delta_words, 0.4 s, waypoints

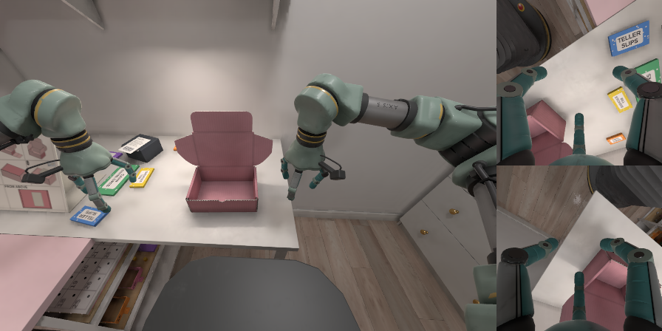R 139 358 319, 1 100 0, -100 1 -2, 72, tips 0 -45 147, 38 23 147, -38 22 147. L -391 367 303, -4 100 -5, -100 -3 6, 110, tips 0 64 147, 54 -31 147, -55 -32 147. Base. Camera 519, 0 67 75, 100 0 0

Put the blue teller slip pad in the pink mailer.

R right 1 away 1 open 1t500500500i500500500m500500500 L left 117 down 14 near 13 tipnear 4 cw 6 tipleft 3 close 22t500490500i490505500m512507500
